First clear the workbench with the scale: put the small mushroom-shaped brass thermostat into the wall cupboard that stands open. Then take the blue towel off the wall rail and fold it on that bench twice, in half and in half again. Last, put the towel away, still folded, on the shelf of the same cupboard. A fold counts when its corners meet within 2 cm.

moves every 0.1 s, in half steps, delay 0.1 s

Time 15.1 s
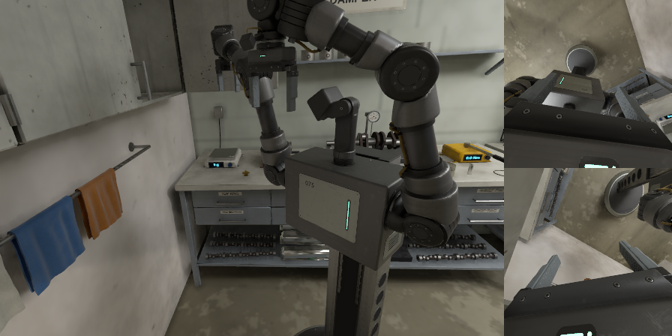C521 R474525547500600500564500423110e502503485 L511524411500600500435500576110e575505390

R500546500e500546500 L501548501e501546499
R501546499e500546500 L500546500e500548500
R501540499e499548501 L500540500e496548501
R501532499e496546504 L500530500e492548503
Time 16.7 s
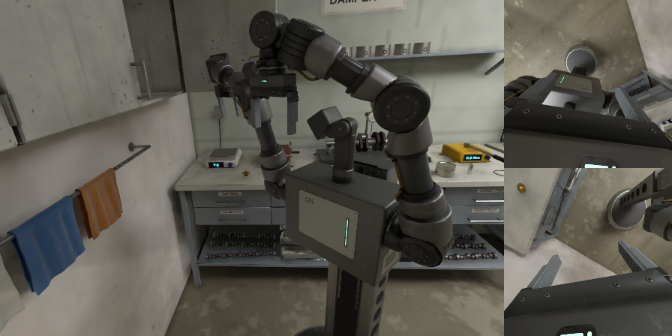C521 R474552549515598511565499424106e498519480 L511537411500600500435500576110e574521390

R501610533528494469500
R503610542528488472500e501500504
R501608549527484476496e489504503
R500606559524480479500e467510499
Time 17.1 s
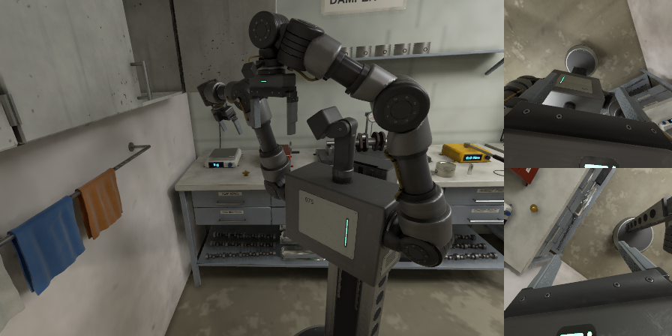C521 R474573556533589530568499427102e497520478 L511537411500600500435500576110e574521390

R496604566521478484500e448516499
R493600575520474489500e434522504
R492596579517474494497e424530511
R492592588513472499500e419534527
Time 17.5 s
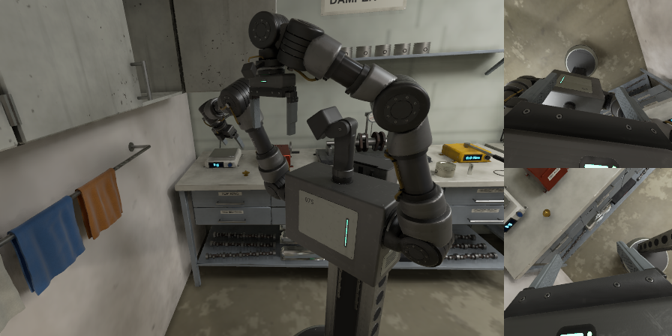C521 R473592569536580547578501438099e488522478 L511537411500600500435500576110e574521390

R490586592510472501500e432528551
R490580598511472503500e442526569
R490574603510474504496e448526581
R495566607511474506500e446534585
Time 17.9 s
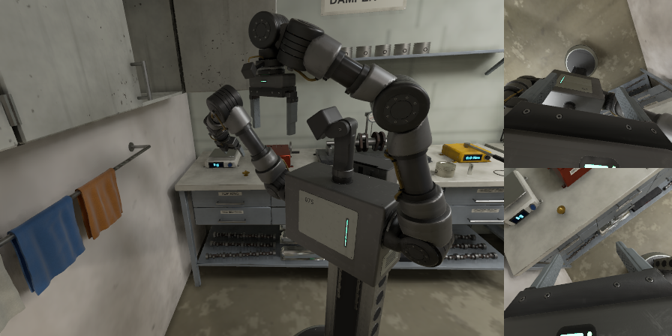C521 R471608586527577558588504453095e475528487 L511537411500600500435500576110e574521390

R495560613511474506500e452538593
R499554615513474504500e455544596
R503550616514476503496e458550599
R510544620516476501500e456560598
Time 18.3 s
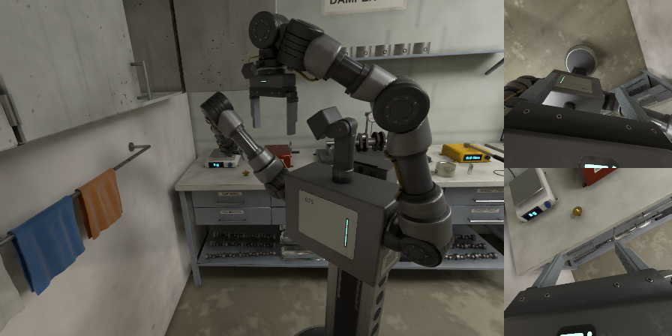C521 R470620607515573566594510468091e465535504 L511537411500600500435500576110e574521390

R513540620517474500500e463566602
R517536622518474499500e468576603
R521534620518474496500e476580603
R527534620518472493500e480592605
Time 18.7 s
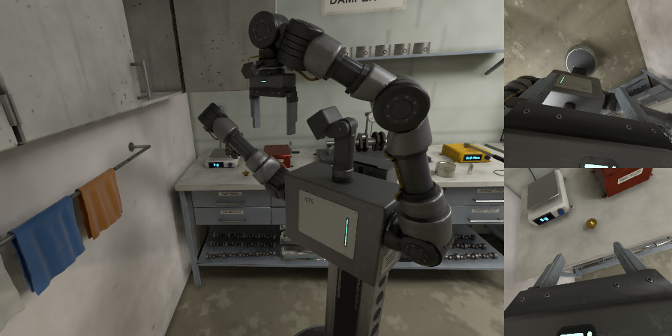C521 R473628630504566575598512484091e458547522 L511537411500600500435500576110e574521390

R527534617520470491497e485604606
R528538616521468490500e490618606
R528544613520466489500e500632605
R527556603517468489500e513636600
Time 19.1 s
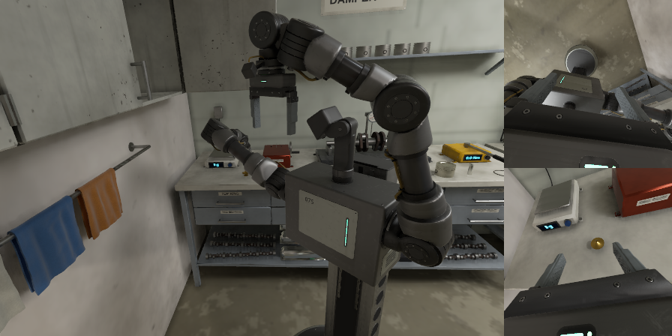C521 R478635652492556582600507505088e455566542 L511537411500600500435500576110e574520390

R523566590514470491500
R511578571510480496500e524610566
R502586555506488497500e521596549
R494590545
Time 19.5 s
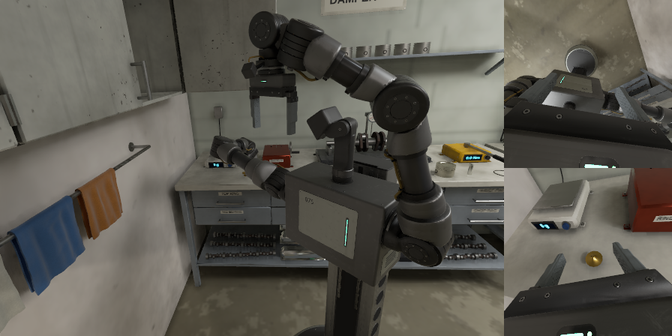C521 R481648668481551584598501521088e458589559 L511537411500600500435500576110e574521390

R493586541
R494560525
hold
hold
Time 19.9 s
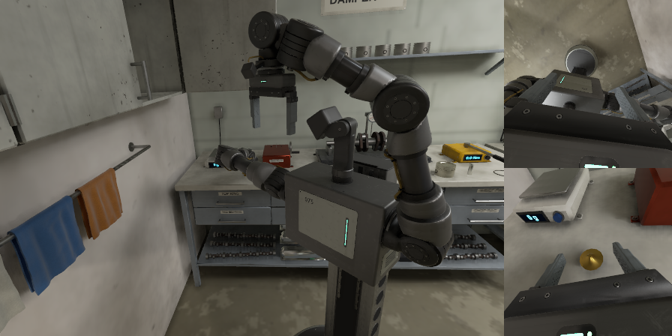C521 R480663674481550584597500522088e462602565 L511537411500600500435500576110e574521390

hold
hold
hold
R499516507
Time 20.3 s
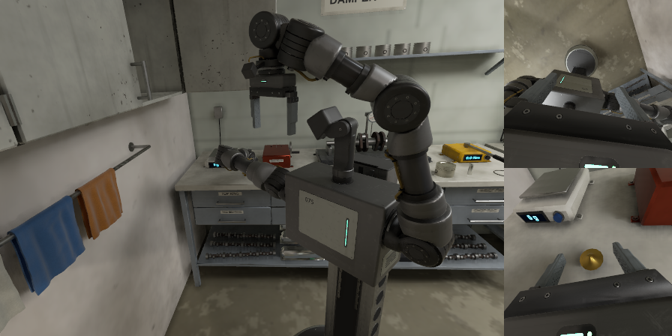C521 R480662674481550584597500522088e462602565 L511537411500600500435500576110e574521390

R497528511
R497538514500498500500
R496536513
R496538513
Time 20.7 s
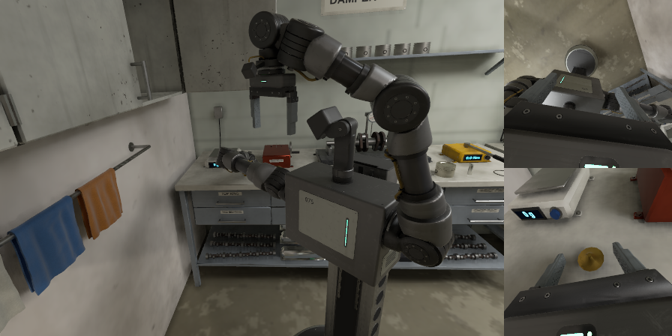C521 R479668676480550584597500523088e463605566 L511537411500600500435500576110e574521390

R497530511500500500494
R500498503
R503460494
R504434487
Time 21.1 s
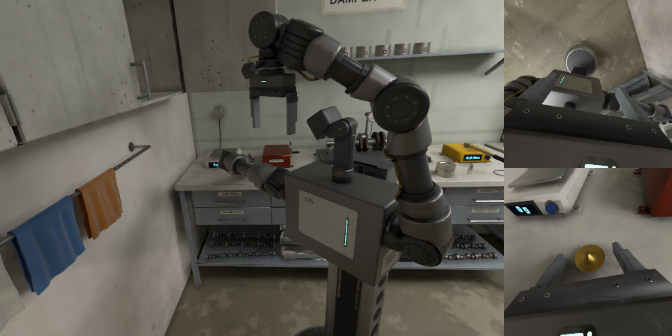C521 R479671678480550584597500523082e465609568 L511537411500600500435500576110e574521390

R503434486500500500494
R501456490
R500480497500500500494
hold
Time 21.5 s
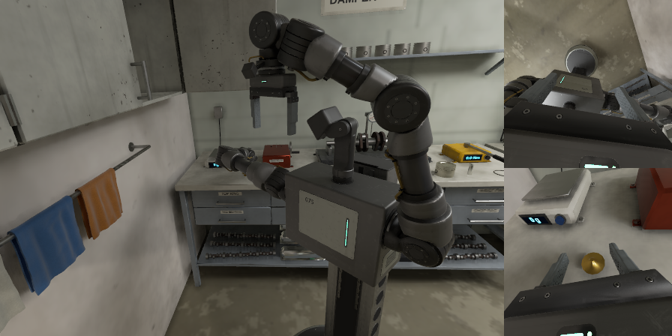C521 R479660675480550584597500523070e462603565 L511537410500600500435500576110e574521390

R500502500500500500494
hold
R500498497500500500494
R500498500
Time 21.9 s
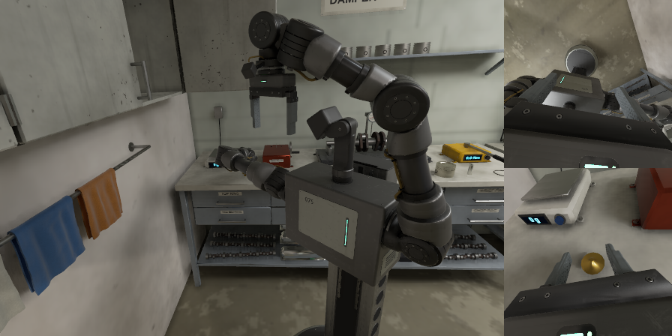C521 R479661676480550584597500523058e462603565 L511537411500600500435500576110e574521390

R500498500500500500494
hold
R500500500500500500494
hold
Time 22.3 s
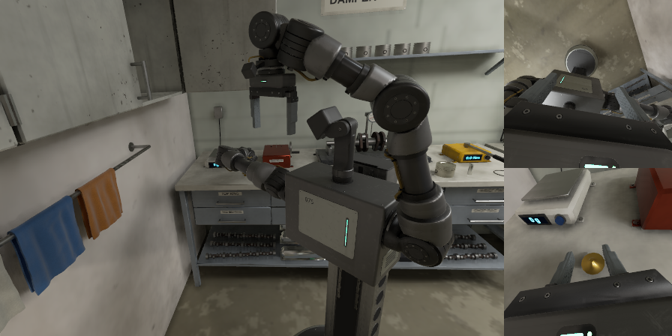C521 R479660676480550584597500523046e462603565 L511537411500600500435500576110e574521390

R501500499500500500494
hold
R500500500500500500494
hold
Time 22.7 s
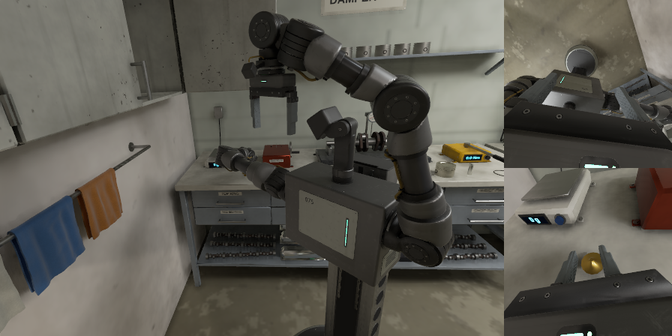C521 R479660676480550584597500523034e462603565 L511537411500600500435500576110e574521390

R500498500500500500540
R501498499500500500540
R501498499500500500540
R500500500500500500540
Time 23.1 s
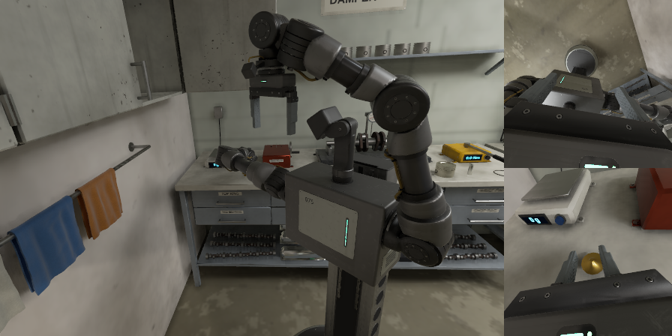C521 R479660676480550584597500523047e462603565 L511537411500600500435500576110e574521390

R500500500500500500528
hold
hold
hold
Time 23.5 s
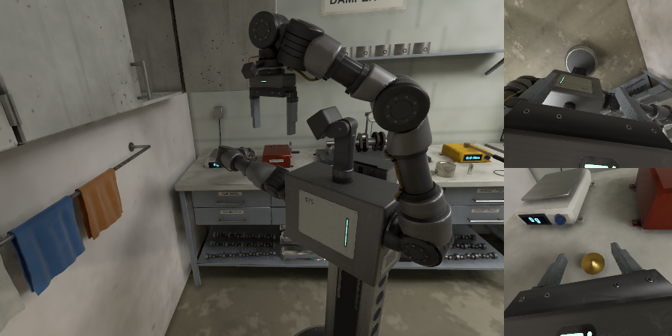C521 R479660676480550584597500523082e462603565 L511537411500600500435500576110e574521390

R501504501
R500518503
R500534506
R500544508
R500546508
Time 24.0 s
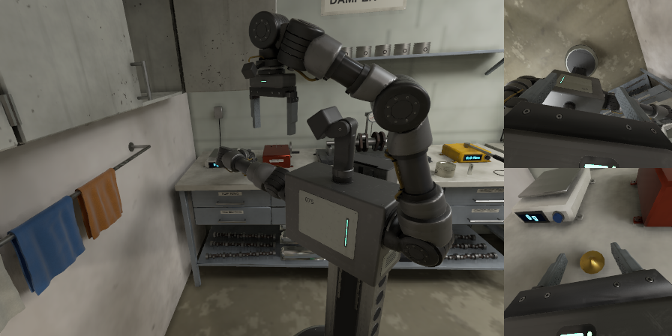C521 R479664676480550584597500523082e463605566 L511537411500600500435500576110e574521390

R500544508
R500538506
R500522503
hold
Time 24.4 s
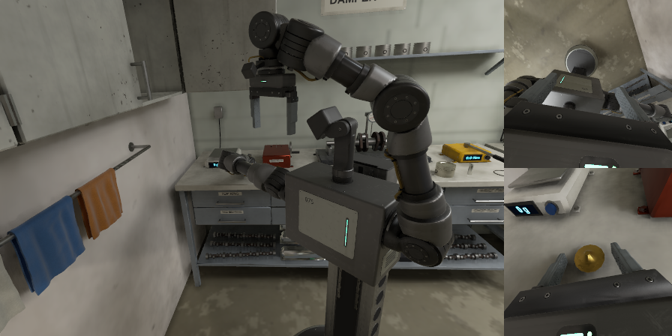C521 R479673678480550584597500523082e465610568 L511537411500600500435500576110e574521390

hold
R500498500501500499494
R500500500
hold
R500500500500500500494
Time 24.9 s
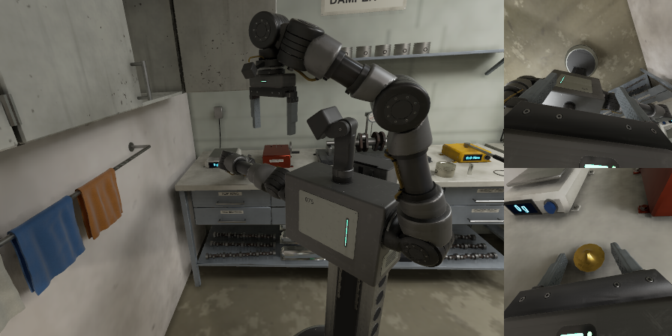C521 R479673678480550584597499523076e465610568 L511537411500600500435500576110e574521390

hold
R501498499500500500494
hold
R501498499500500500494
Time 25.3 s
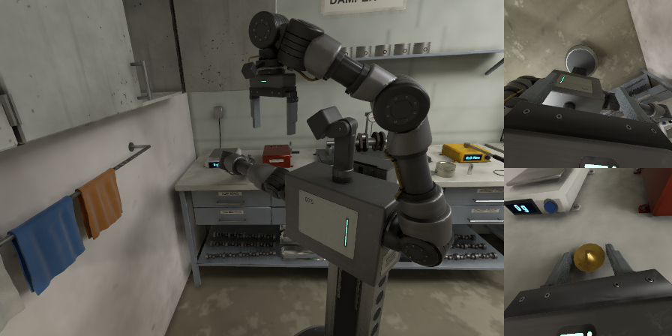C521 R479673678480550584597499523064e465610568 L511537411500600500435500576110e574521390

hold
R500500500500500500494
hold
R500500500500500500494
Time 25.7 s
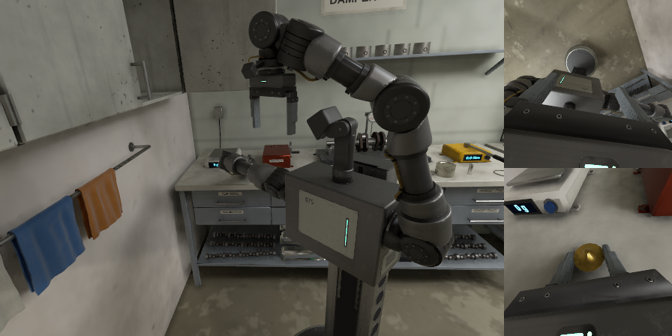C521 R479673678480550584597499523052e465610568 L511537411500600500435500576110e574521390

hold
R500498500500500500494
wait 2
R501492499
R501470493
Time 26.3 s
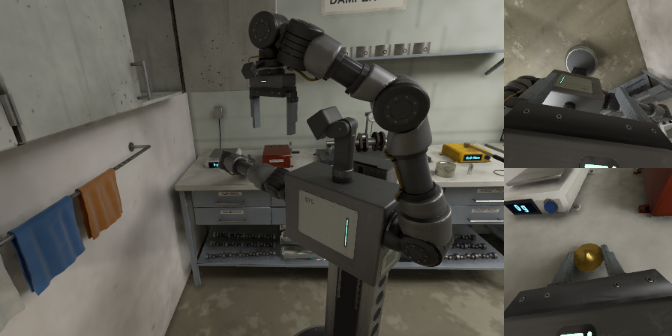C521 R479673678480550584597499523048e465610568 L511537411500600500435500576110e574521390

R503446489
R503432486
R503436486
R503460492
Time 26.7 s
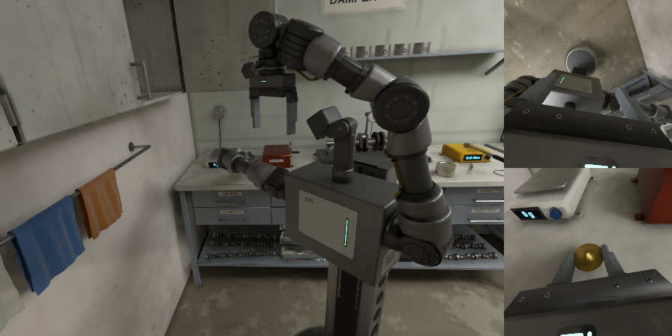C521 R479665676480550584597499523048e463605566 L511537411500600500435500576110e574521390

hold
hold
hold
R486474463501494501500
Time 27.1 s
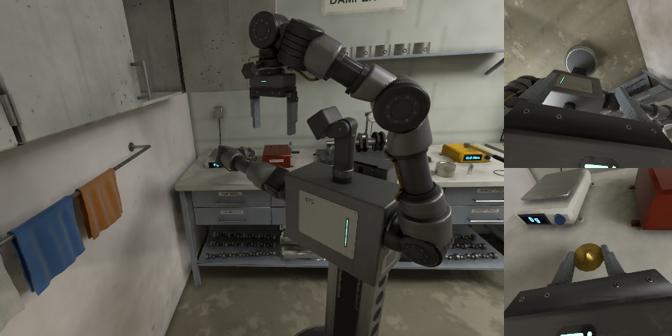C521 R479660675480550584597499523048e462603565 L511537411500600500435500576110e574521390

R470448425500488503500
R457428401500482503500e465406448
R457430398499482501500
R457432401500482500500
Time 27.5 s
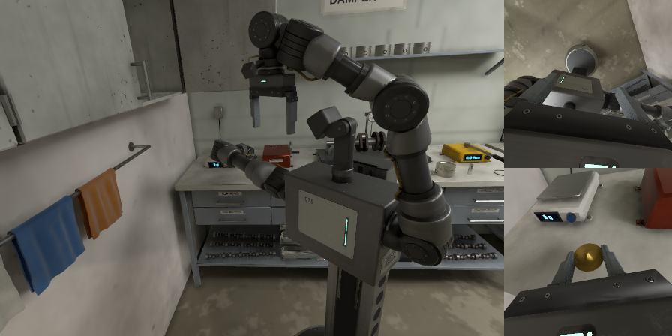C521 R475653665475549583596500529048e457593559 L511537411500600500435500576110e574521390

R457432401499480499500
R456432402499480499500
R456428402499480501500
R456426402499480501500
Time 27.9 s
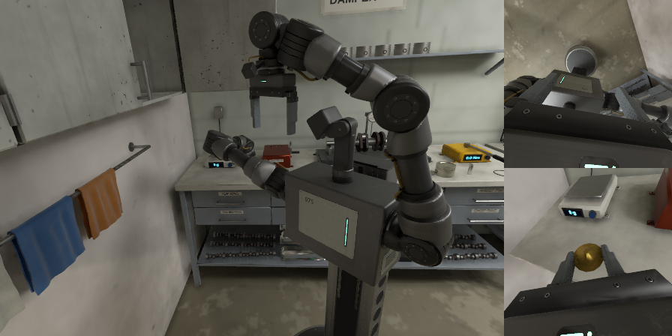C521 R467640646465550579591500540048e452579548 L511537411500600500435500576110e574521390

R456426402499480501500e496430439
R457426404500480500500
R456428405500480500500
R457426404500480500500e523408424
